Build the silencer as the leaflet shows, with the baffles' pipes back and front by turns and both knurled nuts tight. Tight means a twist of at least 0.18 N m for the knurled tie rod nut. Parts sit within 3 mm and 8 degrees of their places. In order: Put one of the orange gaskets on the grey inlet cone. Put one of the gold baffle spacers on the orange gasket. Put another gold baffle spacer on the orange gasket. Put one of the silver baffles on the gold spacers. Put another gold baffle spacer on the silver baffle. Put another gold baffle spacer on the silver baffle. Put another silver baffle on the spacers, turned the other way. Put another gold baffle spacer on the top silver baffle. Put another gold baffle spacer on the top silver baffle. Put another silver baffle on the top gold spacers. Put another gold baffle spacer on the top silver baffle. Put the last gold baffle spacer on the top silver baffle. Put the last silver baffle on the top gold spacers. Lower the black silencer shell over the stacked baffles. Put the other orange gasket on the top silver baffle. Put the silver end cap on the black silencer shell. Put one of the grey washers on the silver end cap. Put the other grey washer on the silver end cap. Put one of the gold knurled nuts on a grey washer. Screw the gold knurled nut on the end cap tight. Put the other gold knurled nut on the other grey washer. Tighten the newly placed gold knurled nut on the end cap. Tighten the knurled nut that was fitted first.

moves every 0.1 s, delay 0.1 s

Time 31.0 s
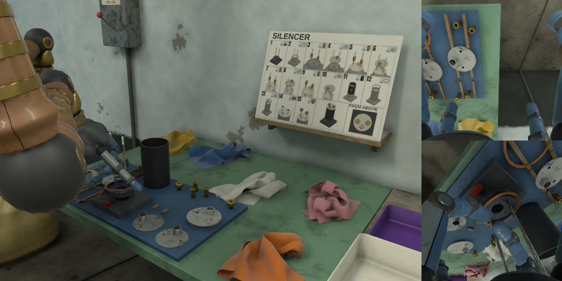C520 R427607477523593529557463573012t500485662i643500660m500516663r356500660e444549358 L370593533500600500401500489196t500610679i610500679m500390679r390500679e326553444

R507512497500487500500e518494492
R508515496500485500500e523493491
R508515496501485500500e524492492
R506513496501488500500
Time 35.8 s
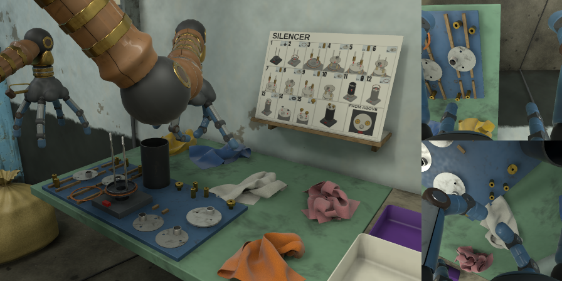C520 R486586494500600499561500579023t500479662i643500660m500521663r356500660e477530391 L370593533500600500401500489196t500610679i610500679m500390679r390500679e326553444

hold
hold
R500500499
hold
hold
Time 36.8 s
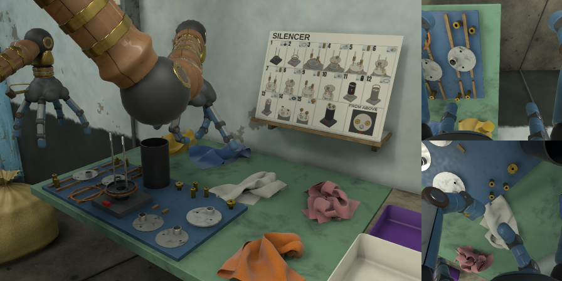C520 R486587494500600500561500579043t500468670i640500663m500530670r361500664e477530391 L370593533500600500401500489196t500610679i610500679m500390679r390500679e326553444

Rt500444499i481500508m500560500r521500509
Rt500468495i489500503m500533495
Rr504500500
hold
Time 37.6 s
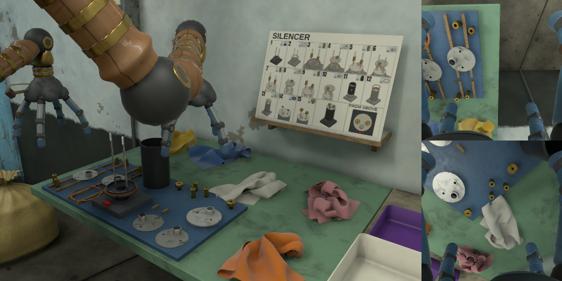C520 R486587494500600500561500579195t500391679i610500679m500609679r391500679e477530391 L368593534499600500401499489196t500610679i610500679m500390679r390500679e326552444

R498510499t500509500i489500500m500489500r511500500 L477499512500499500500
R499512499t500505499i489500499m500490499r511500499 L486499507
R500513499t500504500i489500500m500490500r511500500
R500514498t500505500i489500500m500489500r511500500
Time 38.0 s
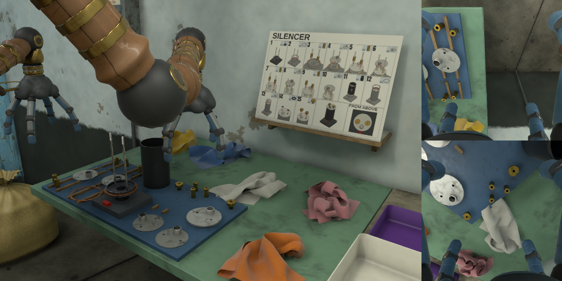C520 R486592494500600499561500579171t500405679i595500679m500595679r405500679e476531390 L359593540500600499401500487196t500610679i610500679m500390679r390500679e326552446

R500515498t500506500i488500500m500488500r512500500
R500516499t500507500i489500500m500489500r512500500
R499516500t500508500i489500500m500489500r512500500 L499500499
R499516500t500508500i488500500m500488500r512500500
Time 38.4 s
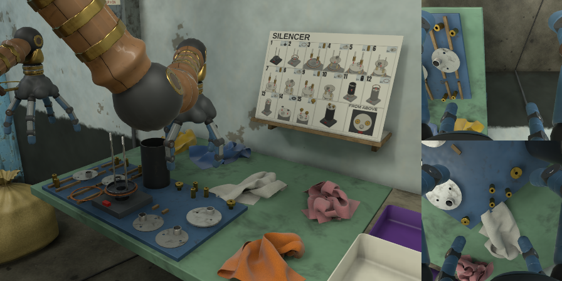C520 R486599494500600499561501579150t500412679i581500679m500582679r419500679e474532390 L360593539500600500401500487196t500610679i610500679m500390679r390500679e326552445

R499515499t500509500i488500500m500488500r512500500e500499502
R500515499t500509500i488500500m500488500r512500500
R501514498t500509500i488500500m500488500r512500500
R500513498t500509500i488500500m500488500r512500500
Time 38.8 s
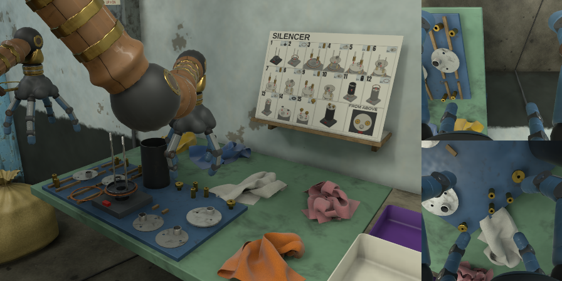C520 R486605494500600499561501579129t500421679i569500679m500569679r432500679e473532391 L359593540500600500401499487196t500610679i610500679m500390679r390500679e326552445

R499512498t500511500i488500500m500488500r512500500
R499510499t500512500i488500500m500488500r512500500
R499508499t500512500i487500500m500487500r512500500
R499506499t500512500i487500500m500487500r512500500
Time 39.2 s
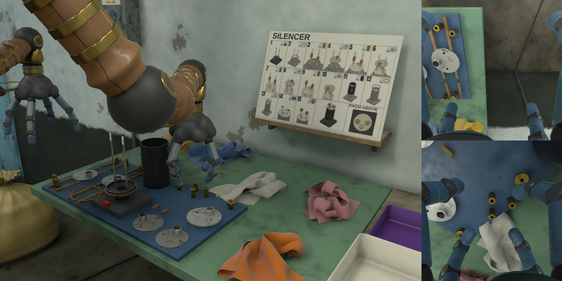C520 R486612494500600499561501579098t500436679i553500679m500554679r448500679e471533391 L359593539500600500401499487196t500610679i610500679m500390679r390500679e326552445

R499505499t500513500i487500500m500487500r512500500
R500503499t500513500i487500500m500487500r513500500
Rt500513500i487500500m500487500r513500500
Rt500513500i487500500m500487500r513500500
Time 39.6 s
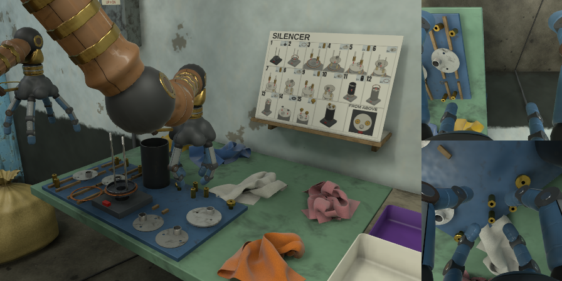C520 R486614494500600499561500579067t500452679i538500679m500538679r462500679e471534391 L359593539500600500401499487196t500610679i610500679m500390679r390500679e326552445

Rt500513499i492500499m500488499r511500499
Rt500513499i493500499m500493499r506500499
Rt500512500m500496500r504500500
R499498499t500502499i493500498m500494498r506500498 L500499499
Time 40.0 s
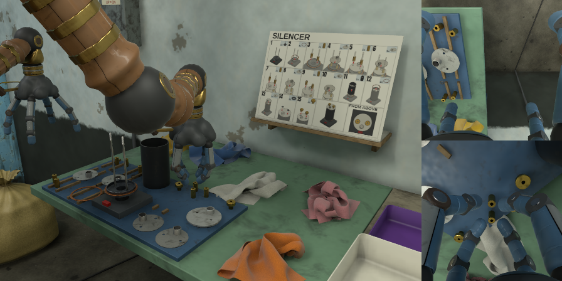C520 R486614494500600500561500579036t500468679i526500679m500524679r475500679e471534391 L359593539500600500401499487196t500610679i610500679m500390679r390500679e326552445

Rt500510494i480500490m500481490r520500490 L500498499
Rt500503500i500500501m499500500r500501500
Rt500507498i494500497m500493497r506500497
Rt500510495i488500492m500487492r512500492
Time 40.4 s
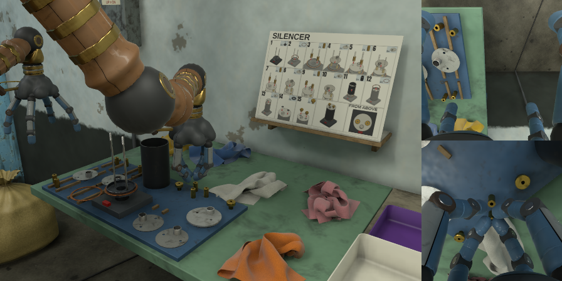C520 R486614494500600500561500579015t500479675i513500674m500513674r487500674e471534391 L359592539500600500401499487196t500610679i610500679m500390679r390500679e326552445

Rt500499502i506500503m500506503r493500503
R499506499t500499501i502500501m500502501r498500501
R499518499t500493505i511501506m500512506r489501506
R498525499t500497502m500507503
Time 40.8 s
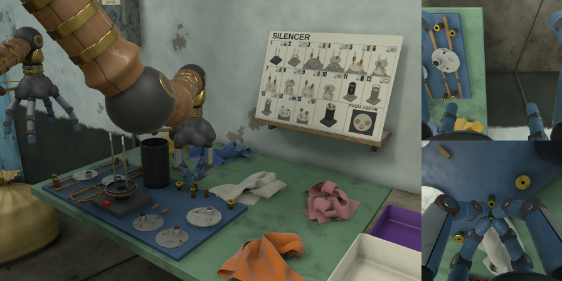C520 R486615494500600500561500579016t500480677i516500676m500516676r484500676e471534391 L359592539500600500401499487196t500610679i610500679m500390679r390500679e326552445

R499523499r494500503
R500516499
hold
hold
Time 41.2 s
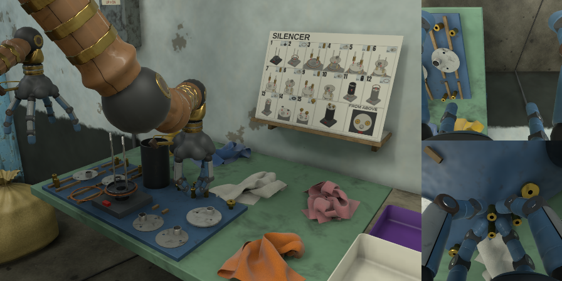C520 R486625494500600499561501579025t500477679i522500679m500522679r478500679e469534393 L359592540499600500401499487196t500610679i610500679m500390679r390500679e326552445

hold
hold
Rt500505500i495500500m500495500r505500500
hold
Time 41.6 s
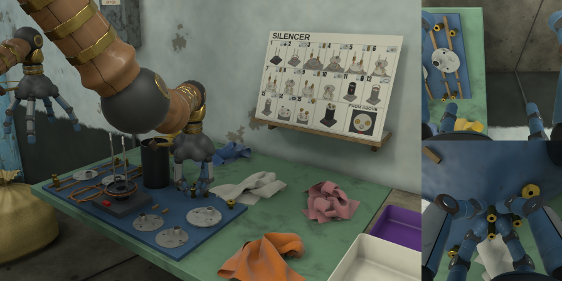C520 R486625494500600500561500579025t500477679i522500679m500522679r478500679e469534393 L359592539500600500401499487196t500610679i610500679m500390679r390500679e326552445

Rt500505500i495500500m500495500r505500500
Rt500505500i494500500m500495500r505500500
Rt500505500i495500500m500495500r505500500
Rt500505500i494500500m500494500r506500500
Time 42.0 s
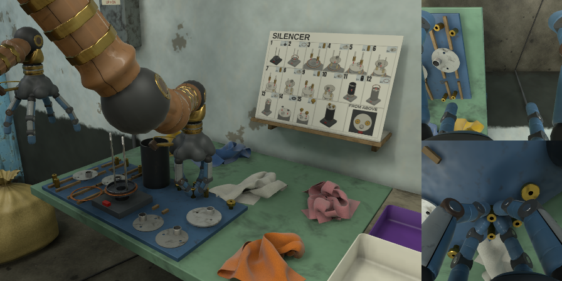C520 R486625494500600500561500579013t500484679i516500680m500517679r483500679e469534393 L359592540500600500401499487196t500610679i610500679m500390679r390500679e326552445

Rt500502499i497500498m500497498r503500498
Rt500504497i492500495m500492495r508500495
Rt500506495i490500493m500490493r510500493
Rt500506496
